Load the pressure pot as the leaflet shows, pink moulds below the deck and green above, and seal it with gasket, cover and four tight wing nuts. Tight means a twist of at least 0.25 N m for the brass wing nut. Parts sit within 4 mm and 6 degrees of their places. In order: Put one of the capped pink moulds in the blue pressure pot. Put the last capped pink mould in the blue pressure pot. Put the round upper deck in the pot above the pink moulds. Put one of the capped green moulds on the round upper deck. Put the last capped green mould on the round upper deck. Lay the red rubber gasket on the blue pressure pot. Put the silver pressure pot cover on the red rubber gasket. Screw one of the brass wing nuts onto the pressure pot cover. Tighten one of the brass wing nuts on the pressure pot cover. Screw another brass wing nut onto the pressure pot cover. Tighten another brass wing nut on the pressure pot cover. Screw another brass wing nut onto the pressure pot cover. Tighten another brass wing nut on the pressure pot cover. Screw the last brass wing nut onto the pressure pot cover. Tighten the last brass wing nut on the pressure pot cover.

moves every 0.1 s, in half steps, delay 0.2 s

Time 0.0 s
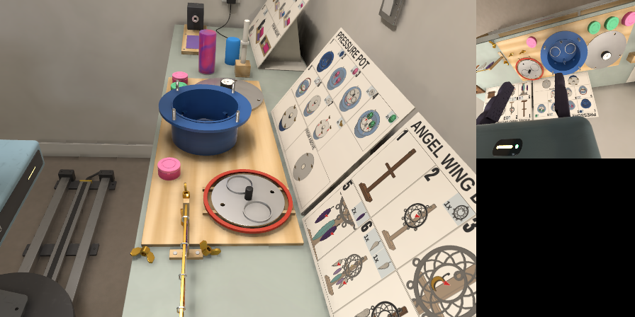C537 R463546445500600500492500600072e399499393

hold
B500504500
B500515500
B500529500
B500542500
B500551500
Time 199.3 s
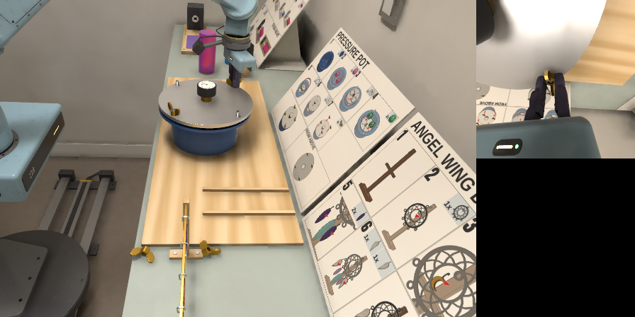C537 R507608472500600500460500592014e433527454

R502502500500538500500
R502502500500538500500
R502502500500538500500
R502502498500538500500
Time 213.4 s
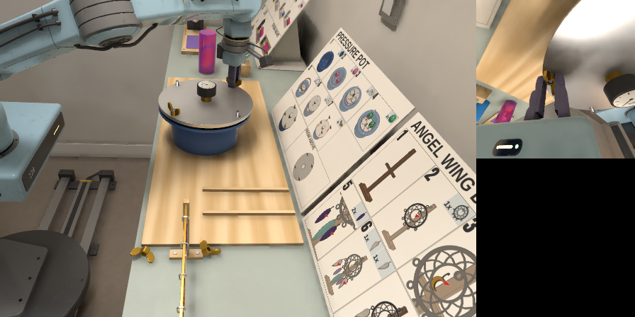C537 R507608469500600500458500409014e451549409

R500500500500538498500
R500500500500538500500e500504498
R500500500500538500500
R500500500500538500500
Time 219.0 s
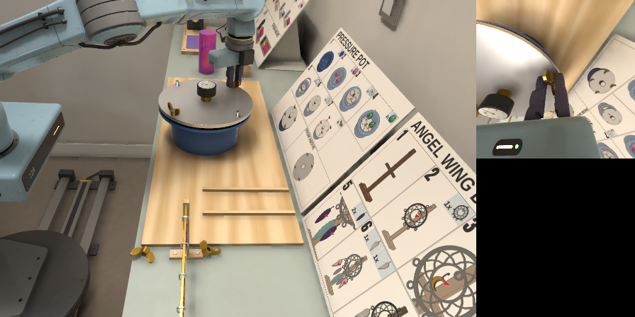C537 R509608471501600500581499559014e452550413

R500500496500538500500e500502496
R500500496500538500500
R500500496500538500500
R500500496500538500500
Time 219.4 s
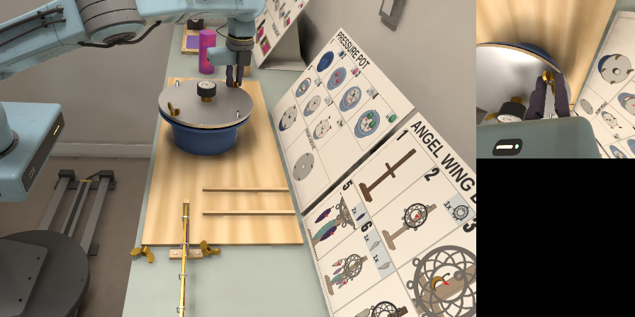C537 R509608471501600500595499530014e452549413

R500500496500538500500
R500500496500538500500
R500500496500538500500e500504496
R500500496500538500500
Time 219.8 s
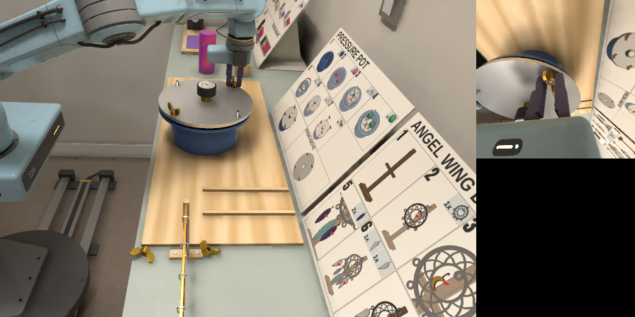C537 R509608470501600500600499506014e452549413

R500500496500536500500
R500500496500538500500
R500500496500538500500
R500500496500538500500
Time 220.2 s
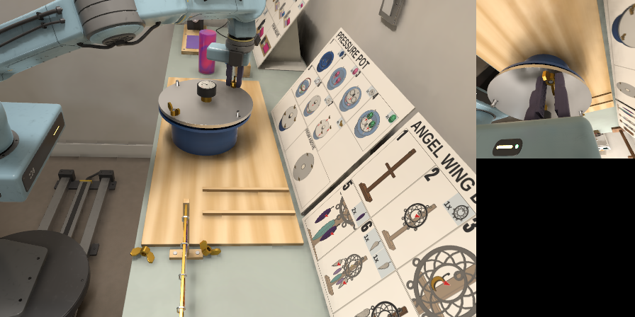C537 R509608470500600500597500477014e452549412

R500500496500538500500e500502496
R500500498500536500500
R500500498500538500500
R500498498500538500500
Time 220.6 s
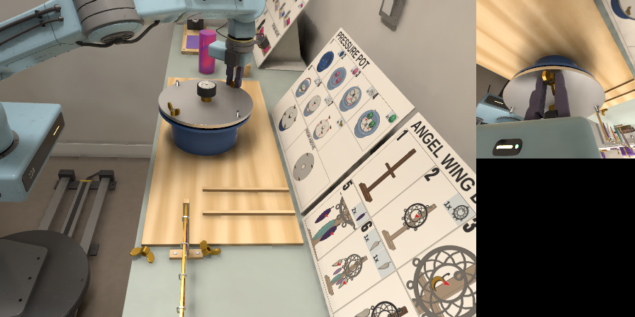C537 R509608469500600500585500448014e451549412

R500498498500538500500
R500498498500538498500e500500496
R500498498500536498500
R500498498500524500500
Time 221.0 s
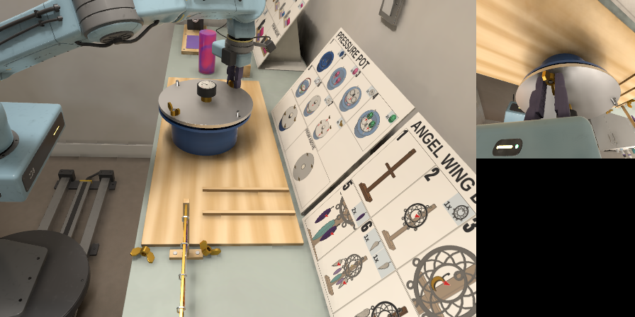C537 R509608469500600500567500426014e451548412

R500498498500514500500
R498500500498508500500e495488507
R496506504498506502500e484460532
R496504502498506502500e470434555
